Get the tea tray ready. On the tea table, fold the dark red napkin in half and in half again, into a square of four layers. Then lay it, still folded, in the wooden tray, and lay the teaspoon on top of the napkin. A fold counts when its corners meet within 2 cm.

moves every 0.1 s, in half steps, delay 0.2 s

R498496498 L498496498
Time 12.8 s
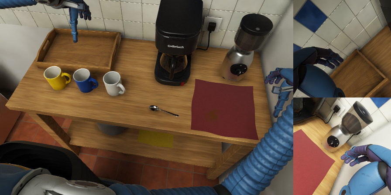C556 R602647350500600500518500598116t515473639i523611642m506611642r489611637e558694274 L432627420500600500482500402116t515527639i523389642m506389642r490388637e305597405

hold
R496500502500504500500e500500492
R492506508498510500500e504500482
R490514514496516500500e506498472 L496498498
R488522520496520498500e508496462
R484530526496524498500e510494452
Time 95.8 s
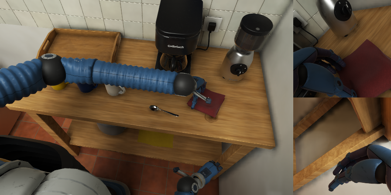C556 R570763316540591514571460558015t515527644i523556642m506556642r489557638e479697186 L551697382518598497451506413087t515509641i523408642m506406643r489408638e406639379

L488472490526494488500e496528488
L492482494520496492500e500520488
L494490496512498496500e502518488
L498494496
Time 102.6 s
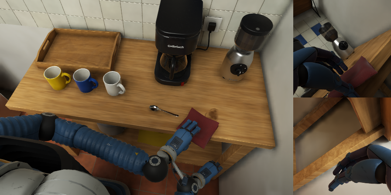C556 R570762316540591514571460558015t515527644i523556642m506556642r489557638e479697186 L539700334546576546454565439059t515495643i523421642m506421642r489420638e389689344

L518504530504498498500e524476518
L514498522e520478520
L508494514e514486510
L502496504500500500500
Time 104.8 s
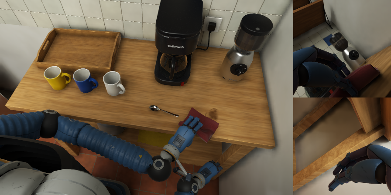C556 R570763316540591514571460558015t515527644i523556642m506556642r489557638e479697187 L543694341552562559463579450029t515481644i523438642m506437642r489436638e392686347

L496502496t500495500i500505500m500505500r500506500
L496502496t500495500i500505500m500505500r500506500
L496502496t500495500i500506500m500505500r500506500
L494502494t500495500i500506500m500506500r500506500
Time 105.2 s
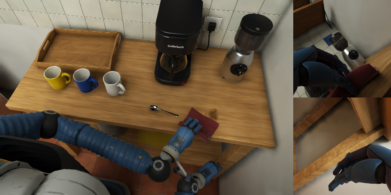C556 R570763316540591514571460558015t515527644i523556642m506556642r489557638e479697187 L543695341552562559463579451017t515475644i523444643m506444642r489444638e392687347

L494502496i500506500m500506500r500506500
L496500496t500496499i500506499m500506499r500506499
L496500496i500507499m500506499r500506499e498512484
Lt500495500i499507499m500505500r501506499e498514482
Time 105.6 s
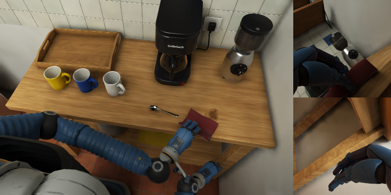C556 R570763316540591514571460558015t515527644i523556642m506556642r489557638e479697187 L542696340552561560463579451006t515471644i523450643m506451642r489452638e391687346

Lt499500500i499502499m500505500
L498496500t500497500i498505498m500501499
Lt500490500i498507497m500501498
Lt501484499i498510496m500503497
Lt501483499
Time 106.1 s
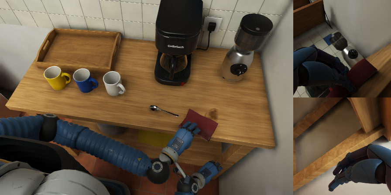C556 R570763316540591514571460558015t515527644i523556642m506556642r489557638e479697186 L542697340552562559463579450005t515473644i524452643m506455643r490457638e391689344

hold
L498494500
L502486504496500504500e514482514
L508472510490500508500e522470524
L516448520482500514500e534456534
L520428526476502520500e544440546
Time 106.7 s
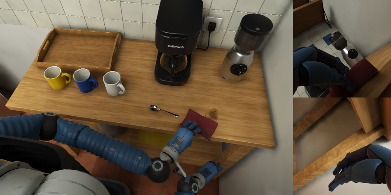C556 R570763316540591514571460558015t515527644i523556642m506556642r489557638e479697186 L543695340551564558462577449004t515472644i524453643m506455642r490456638e391688345

L520412530474502522500e551420559
L516408532472500524500e557398571
L512402532472498522500e557380575
L506398534472496522500e549378569
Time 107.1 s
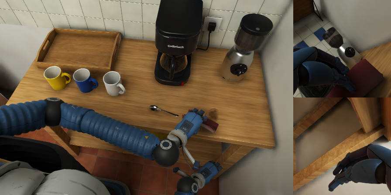C556 R570763316540591514571460558015t515527644i523556642m506556642r489557638e479697187 L546682346541579546452562438004t515472644i524453643m506455642r490456638e399676355

L488400536474496520500e531388562
L466408542476496520500e509388568
L438424545480494518500e483382580
L420438547482492516500e463374586
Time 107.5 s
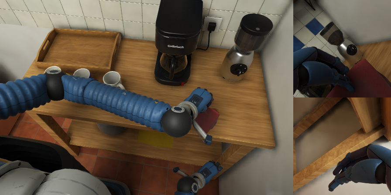C556 R570763316540591514571460558015t515527644i523556642m506556642r489557638e479697186 L546663352528591531446541427004t515472644i524453643m506455642r490456638e407652370

L410452547484492514500e449374581
L408458547486492514500e441378573
L406462545488492512500e437406557
L404466543488492510500e429420549
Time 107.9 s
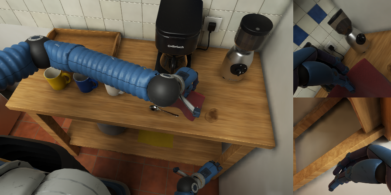C556 R570763316540591514571460558015t515527644i523556642m506556642r489557638e479697186 L529652362516597520446526420004t515472644i524453643m506455642r490456638e400627388

L402470545490492510500e422438543
L400476545492492508500e420428539
L398482545492492506500e410448535
L398484545492490504500e410472527
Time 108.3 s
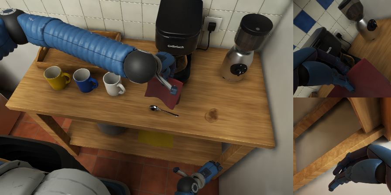C556 R570763316540591514571460558015t515527644i523556642m506556642r489557638e479697186 L509646371509599514449516415004t515472644i524453643m506455642r490456638e384609400

L398488543494490504500e408494521
L398488543494492504500e404498517
L398488543494492504500e402500513
L398488543494492504500e402500509
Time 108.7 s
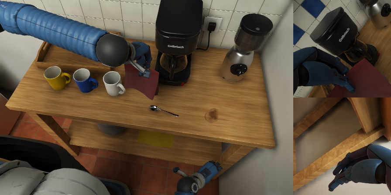C556 R570763316540591514571460558015t515527644i523556642m506556642r489557638e479697186 L488643381505599510454511412004t515472644i524453643m506455642r490456638e364602406

L400490545496492504500e402498505
L401490551496492502500e398498501
L405492557496492502500e398496497
L407496561496492502500
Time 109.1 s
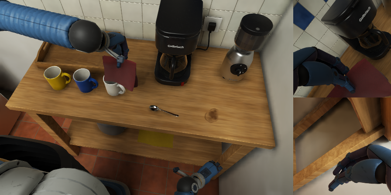C556 R570763316540591514571460558015t515527644i523556642m506556642r489557638e479697186 L467642390503600506459507409004t515472644i524453643m506455642r490456638e342601409

L411496565496492502500
L413498569496492502500
L415500571496492502500e408494483
L415500569498492502500e414508479
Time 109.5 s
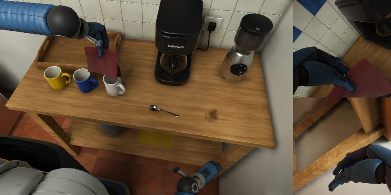C556 R570763316540591514571460558015t515527644i523556642m506556642r489557638e480697186 L449641404502600503464504407004t515472644i524453643m506455642r490456638e321601408

L417504567498492502500e420526475
L419512567498494502500e424522473
L425524565498494502500e430510475
L429534561498494500500
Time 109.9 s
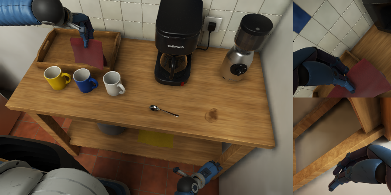C556 R570762316540591514571460558015t515527644i523556642m506556642r489557638e480697186 L432643419500600501470501405004t515472644i524453643m506455642r490456638e303603403

L437542555500496500500
L441546553502496500500
L445550549
L447552549500498500500e456522476
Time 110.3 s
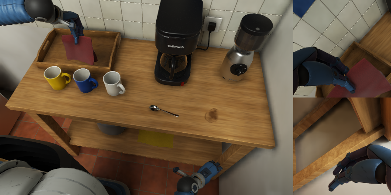C556 R570763316540591514571460558015t515527644i523556642m506556642r489557638e480697186 L418651432500600500473500404004t515472644i524453643m506455642r490456638e289607398

L450548545500498500500e462516478
L456544540e470512482
L468532530502498500500
L480520518
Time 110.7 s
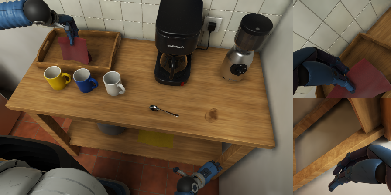C556 R570762316540591514571460558015t515527644i523556642m506556642r489557638e480697186 L408662442500600500474500403004t515472644i524453643m506455642r490456638e281611393

L490506508
hold
hold
hold
